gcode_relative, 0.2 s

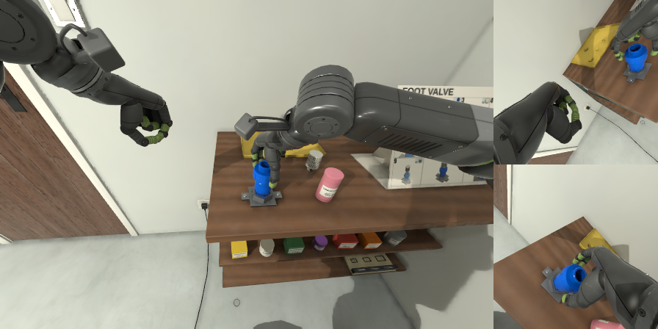R 529 -106 934, -1 -1 -100, 98 22 -1, 66, tips 15 6 124, 24 88 125, 6 87 125, -10 40 66, -22 39 59. L 549 130 1014, 0 0 -100, -87 50 0, 0, tips 17 -40 106, 19 -50 107, 7 -44 67, -10 -42 59, -21 -41 54. Base. Head -8 22. Camera 227 -12 1198, 78 -12 -61, -13 -99 4

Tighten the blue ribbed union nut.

T1 G91 G1 X0.0 Y-0.5 Z-0.1 A0.2 B0.0 C17.0 S66.5
T2 G91 G1 X0.0 Y-0.4 Z0.1
